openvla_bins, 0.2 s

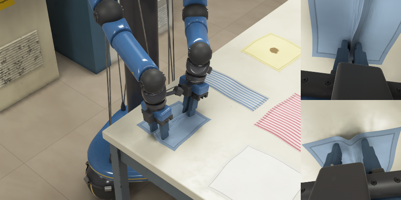R 29 104 1655, 10 72 69, -69 -45 57, 40. L 133 38 1728, -12 84 52, -69 -45 57, 14. Camera 2015, -3 -77 -64

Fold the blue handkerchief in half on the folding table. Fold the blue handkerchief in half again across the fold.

128 128 128 128 128 128 82 128 128 128 127 128 128 18
